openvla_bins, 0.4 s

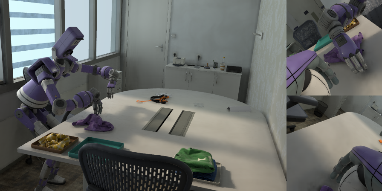R -378 145 2325, -6 96 26, 14 -25 96, 34, tips 15 22 124, 21 71 125, 4 71 125, -13 72 121. L -285 10 2436, -6 100 5, 3 -5 100, 28, tips 15 -25 124, 21 -68 125, 4 -69 125, -13 -69 122. Base. Camera 782, 6 -96 -26

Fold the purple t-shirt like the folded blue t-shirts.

128 89 116 119 137 133 66 128 135 126 128 125 127 128 126 128 128 123 128 128 128 128 128 128 128 75 128 128 128 128 128 128 128 128 128 128 128 128 128 128 128
